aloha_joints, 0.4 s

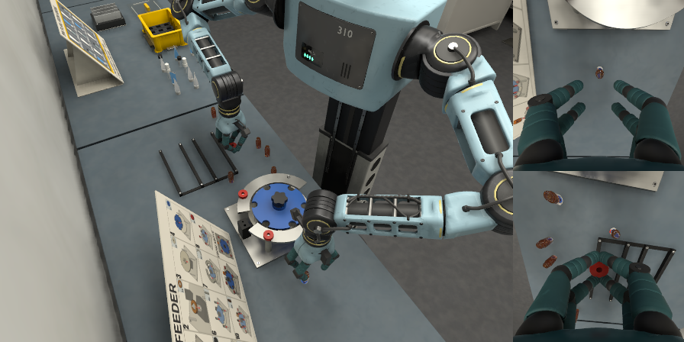R joints 30 71 -74 141 -134 79 -100, 247 -216 970, 0 -1 -100, 99 -15 0, 0, tips 19 -4 131, 19 7 130, -19 7 131, -19 -4 130. L joints 64 56 -93 113 66 -73 43, 390 208 964, 0 0 -100, -95 31 0, 40, tips 19 28 131, 19 -29 131, -19 -28 131, -19 28 131. Torso joints 877. Base. Camera 742 396 1753, -46 -47 -76, -70 71 -2
[1.110, 0.980, -1.632, 1.976, 1.144, -1.273, 0.754, 0.36, 0.019, 0.028, 0.131, 0.019, -0.029, 0.131, -0.019, -0.028, 0.131, -0.019, 0.028, 0.131, 0.517, 1.247, -1.292, 2.463, -2.345, 1.378, -1.738, 0.00, 0.019, -0.004, 0.131, 0.019, 0.007, 0.130, -0.019, 0.007, 0.131, -0.019, -0.004, 0.130, 0.877, 0.000, 0.000, 0.000]

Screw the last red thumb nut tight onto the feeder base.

[1.109, 0.980, -1.632, 1.975, 1.143, -1.272, 0.754, 0.36, 0.019, 0.028, 0.131, 0.019, -0.029, 0.131, -0.019, -0.028, 0.131, -0.019, 0.028, 0.131, 0.564, 1.056, -1.361, 2.444, -2.394, 1.498, -1.958, 0.00, 0.019, 0.004, 0.127, 0.019, -0.004, 0.125, -0.019, -0.007, 0.124, -0.019, 0.007, 0.125, 0.877, 0.000, 0.000, 0.000]
